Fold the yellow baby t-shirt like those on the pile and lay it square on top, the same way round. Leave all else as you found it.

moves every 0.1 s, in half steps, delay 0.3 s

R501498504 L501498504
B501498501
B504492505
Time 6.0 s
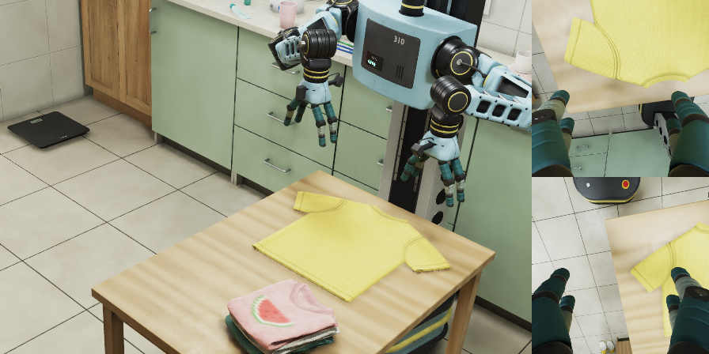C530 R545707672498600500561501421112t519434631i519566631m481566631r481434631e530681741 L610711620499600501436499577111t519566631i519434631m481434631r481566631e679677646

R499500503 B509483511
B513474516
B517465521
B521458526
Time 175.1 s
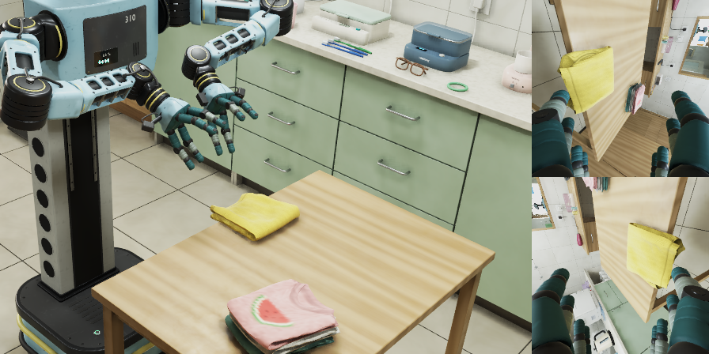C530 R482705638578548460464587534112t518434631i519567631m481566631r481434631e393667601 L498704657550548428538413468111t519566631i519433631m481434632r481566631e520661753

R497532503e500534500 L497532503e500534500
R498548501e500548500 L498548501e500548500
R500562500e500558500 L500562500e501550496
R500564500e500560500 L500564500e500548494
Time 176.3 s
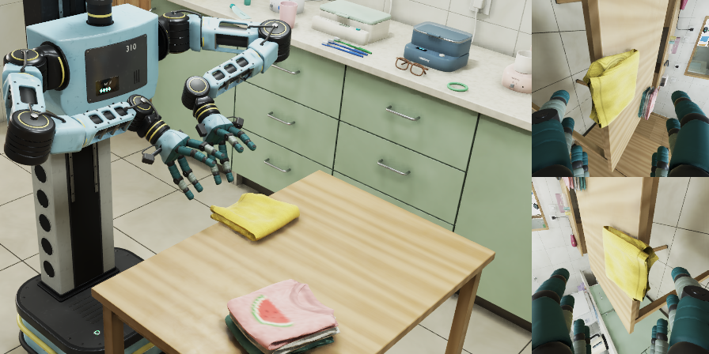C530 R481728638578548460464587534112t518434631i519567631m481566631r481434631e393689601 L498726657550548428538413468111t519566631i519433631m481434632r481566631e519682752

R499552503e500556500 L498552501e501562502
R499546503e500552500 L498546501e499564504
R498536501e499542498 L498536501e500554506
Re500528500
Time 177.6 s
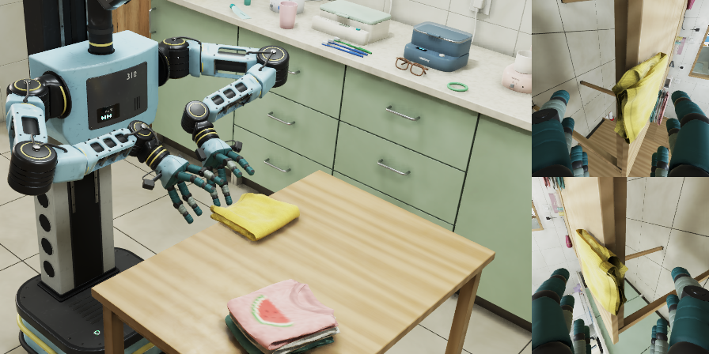C530 R482743638578548460464587534112t518434631i519567631m481566631r481434631e393705601 L498741657550548428538413468111t519566631i519433631m481434632r481566631e520697753

R517516487 L512514485500502500500e492444473
R521512488 L515510482e490458474
R525508487500498500500 L518506480e494478483
R528502483 L521502477500500500500e499492492
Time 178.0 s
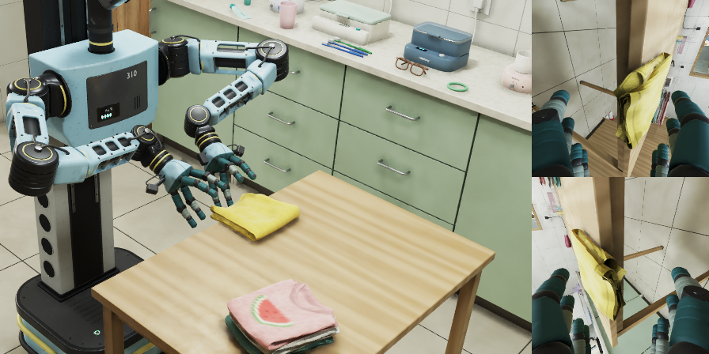C530 R484745636579548461464587534112t518434631i519567631m481566631r481434631e394706601 L500744655549548427538413468111t519566631i519433631m481434632r481566631e519689749

R531498480 L521500475e499498492
R530498478 L525498474e499498492
R530500478 L525500474e499500492
R528500479 L525498476e501500496
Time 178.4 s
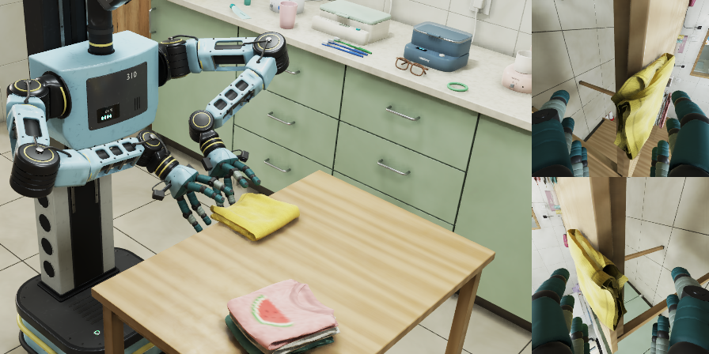C530 R489747634579548462464587534112t518434631i519567631m481566631r481434631e395706601 L503745651549548427538413468111t519566631i519433631m481434632r481566631e518686746

R525500480 L524500478e501500496
R522498484 L522498479e501500496
R520498484 L519498482e501502496
R517498487 L515498484e500502494
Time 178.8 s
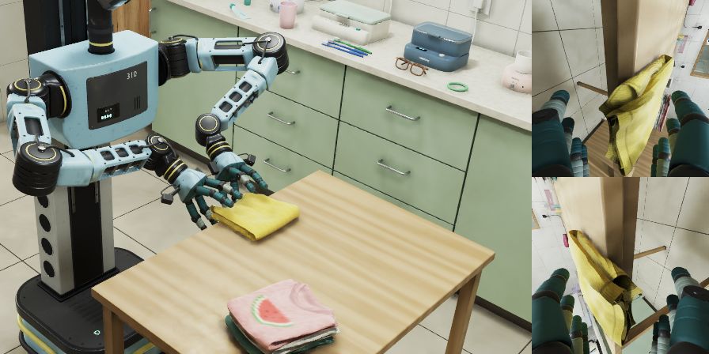C530 R494747630579548462464587534112t518434631i519567631m481566631r481434631e396705602 L508745647549548427538413468111t519566631i519433631m481434632r481566631e518686745

R513500489 L512500487e500502494
L507500491e497498491
L502500495e497498492
Le499500498
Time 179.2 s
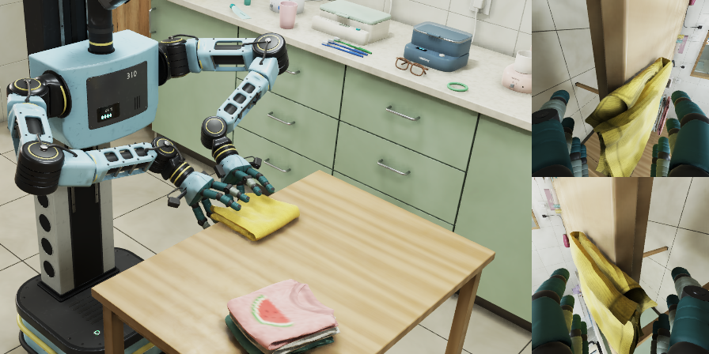C530 R498747627579548462464587534112t518434631i519567631m481566631r481434631e397705602 L511745644549548427538413468111t519566631i519433631m481434632r481566631e518686744

hold
R498498501
Rt500502500i500498500m500498500r500502500 Lt499498500i500502500m500502500r500498500
R498494501t500505501i500491502m500492502r500508502 L497496503t499495501i500509502m500508502r500492502
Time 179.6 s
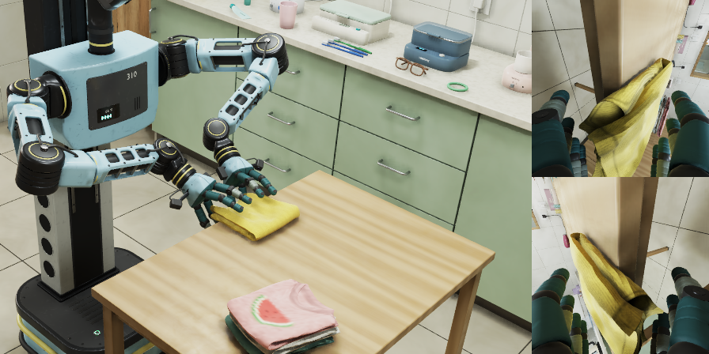C530 R499747626579548462464587534112t518434631i519567631m481566631r481434631e397705602 L512745643549548427538413468111t519566631i519433631m481434632r481566631e517686743

R498492501t500504500i500495500m500495500r500505500 L497492503t500496500i500505500m500504500r500495500
R498488501t500506502i500490503m500490503r500510503 L494490502t500494502i500510503m500510503r500490503
R497488503t500516503i500476503m500476503r500524503 L496488501t500485503i500524504m500524504r500476504
R497490503t500502499i500499498m500499498r500501498 L496490499t500498499i500501499m500501499r500499499
R499490503499500498500 L496490501498500501500
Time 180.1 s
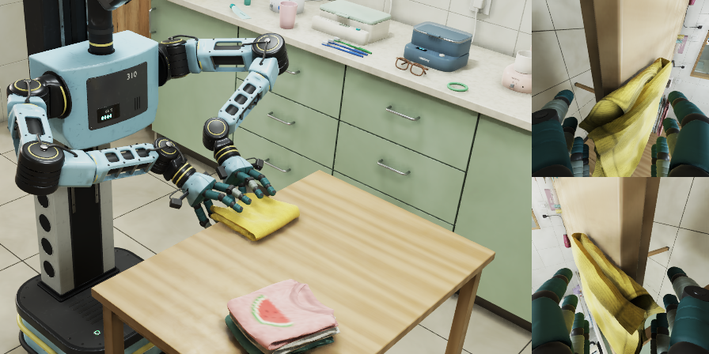C530 R498746626579548462464587534106t518438632i519560632m481561632r481439632e397705602 L512744643549548427538413468105t519562632i519440632m481439632r481560632e517686744

R498490501t500496497i500508496m500508496r500492496 L494490502t500504497i500490496m500491496r500508496
R498490501t500504500i500494500m500493500r500506500 L495490504t500498499i500497498m500497498r500502498
R497492503t500518502i500473501m500472501r500527501 L495490504t500496500i500501499m500501499r500498499
R499492503t500504500i500496500m500496500r500504500 L497492503t500495500i500503499m500503499r500496499
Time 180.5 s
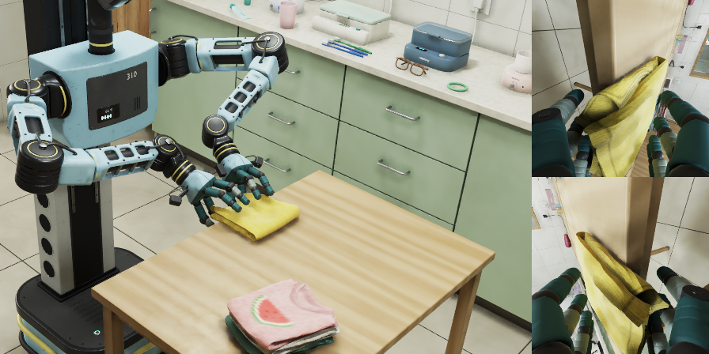C530 R498745627579548462464587534096t518443632i519555632m481555632r481445632e397704602 L511743643549548427538413468096t519557632i519445633m481444633r481555633e517685744

R499492503i500502499m500501499r500498499 L496492501t500496500r500496500
R499492503t500503499i500497499m500497499r500503499 L496492501t500496500i500504500m500504500r500495500
R497492503t500502499i500503499m500503499r500497499 L494492502t500496500i500505500m500504500r500495500
R497492503t500505500i500493500m500493500r500507500 L494492502t500495500i500505500m500505500r500495500
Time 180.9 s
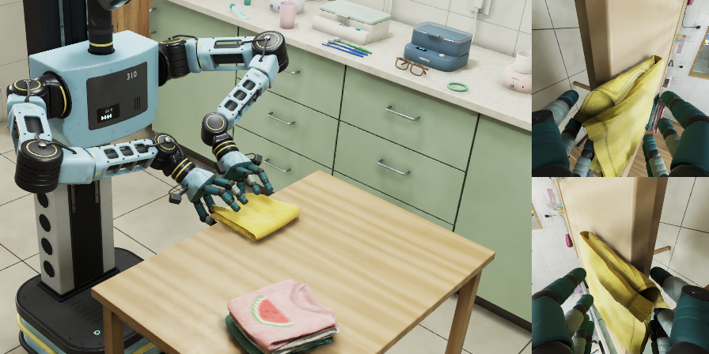C530 R498743627579547462465587534074t518452632i519543633m481542633r481457633e396704602 L511741643549548427538413469091t519553631i519445631m481445631r481553631e517685744

R497492503t500501499i500502499m500503499r500498499 Lt500496500i500504500m500504500r500495500
R497492503t500506500i500490499m500490499r500510499 L496494501t500495500i500505500m500505500r500495500
R495494504t500503499i500500499m500500499r500500499 L496494501t500495500i500505500m500505500r500495500
R495494504t500507500i500491499m500490499r500509499 L495492504t500495500i500505500m500505500r500495500
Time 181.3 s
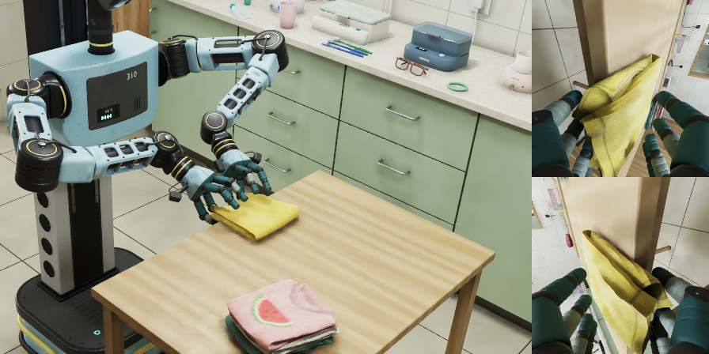C530 R498742627579547462465587534072t518454631i519543632m481542632r481457632e396703602 L510740643549548427538413469081t519548631i519450631m481450631r481548631e517684745

R495494504t500502500i500501500m500501500r500499500 Lt500496500i500505500m500505500r500495500
R495492504t500504500i500498500m500498500r500502500 L495494504t500495500i500505500m500505500r500495500
R497492503t500504500i500495500m500495500r500505500 L495494504t500496500i500505500m500505500r500495500
R497494503t500505500i500496500m500497500r500504500 L495492504t500495500i500505500m500505500r500495500
